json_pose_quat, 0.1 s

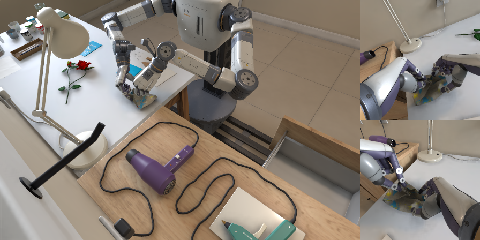R 586 4 764, -6 61 -79, 99 11 1, 34, tips 16 13 125, 15 80 125, 6 43 74, -10 40 66, -21 39 60. L 588 59 812, 8 -36 -93, -100 -3 -7, 0, tips 14 -34 125, 24 -47 125, 7 -48 126, -10 -43 56, -22 -42 51. Base. Camera 955 670 1445, -43 -45 -78, -65 76 -8
{"right": {"position": [0.586, 0.004, 0.764], "rotation": [0.240, -0.630, -0.705, -0.220], "gripper": 0.034, "thumb": [0.016, 0.013, 0.125], "index": [0.015, 0.080, 0.125], "middle": [0.006, 0.043, 0.074], "ring": [-0.010, 0.040, 0.066], "little": [-0.021, 0.039, 0.060]}, "left": {"position": [0.588, 0.059, 0.812], "rotation": [0.101, 0.701, -0.688, 0.156], "gripper": 0.000, "thumb": [0.014, -0.034, 0.125], "index": [0.024, -0.047, 0.125], "middle": [0.007, -0.048, 0.126], "ring": [-0.010, -0.043, 0.056], "little": [-0.022, -0.042, 0.051]}, "base": [0.000, 0.000, 0.000]}

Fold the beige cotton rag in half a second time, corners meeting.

{"right": {"position": [0.586, 0.004, 0.765], "rotation": [0.239, -0.630, -0.705, -0.220], "gripper": 0.037, "thumb": [0.010, 0.010, 0.124], "index": [0.015, 0.081, 0.125]}, "left": {"position": [0.588, 0.059, 0.811], "thumb": [0.016, -0.050, 0.120], "index": [0.022, -0.042, 0.123], "middle": [0.006, -0.042, 0.122], "ring": [-0.010, -0.042, 0.056], "little": [-0.021, -0.041, 0.052]}}
